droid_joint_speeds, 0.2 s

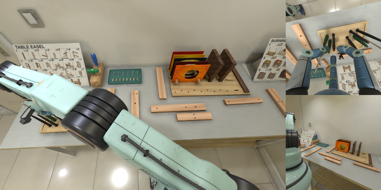R joints -67 59 41 -6 77 13, 274 635 208, 1 1 -100, 58 82 2, 25, tips 0 -20 146, 18 10 147, -18 10 147. Torso joints 302. Base. Camera 41 214 742, 54 2 -84, 5 -100 0

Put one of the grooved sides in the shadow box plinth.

[-0.04, -0.48, 0.56, 0.00, -0.05, 0.37, 0.82, 0.000, 0.000, 0.000, 0.000, 0.000, 0.000, 0.000, 0.000, 0.000, 0.000, 0.000, 0.000, 0.00]
